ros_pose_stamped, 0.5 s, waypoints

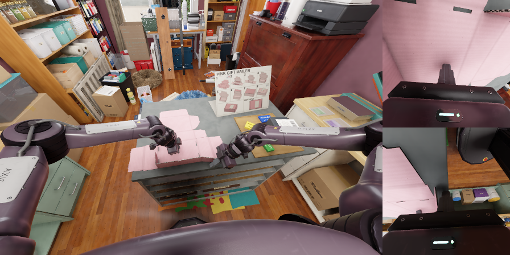R 399 -164 23, -1 58 -82, -100 -2 0, 0. L 536 5 17, 29 -24 -92, 96 7 29, 0. Base. Head -9 49. Camera 130 -12 647, 65 -10 -75, -15 -99 0
right_pose: {position: {x: 0.3986, y: -0.1637, z: 0.0231}, orientation: {x: -0.681, y: 0.667, z: 0.217, w: 0.210}}
right_gripper: {position: 0.0000}
left_pose: {position: {x: 0.5365, y: 0.0055, z: 0.0169}, orientation: {x: 0.683, y: 0.704, z: 0.014, w: 0.194}}
left_gripper: {position: 0.0000}
base: {forward: 0.0000, left: 0.0000, turn_left: 0.000}
head: {pan: -0.148, tilt: 0.851}

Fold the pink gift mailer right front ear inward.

right_pose: {position: {x: 0.4724, y: -0.1572, z: 0.0390}, orientation: {x: -0.680, y: 0.668, z: 0.217, w: 0.211}}
left_pose: {position: {x: 0.5359, y: 0.0074, z: 0.0076}, orientation: {x: 0.684, y: 0.704, z: 0.015, w: 0.188}}
base: {forward: -0.0002, left: 0.0000, turn_left: 0.000}
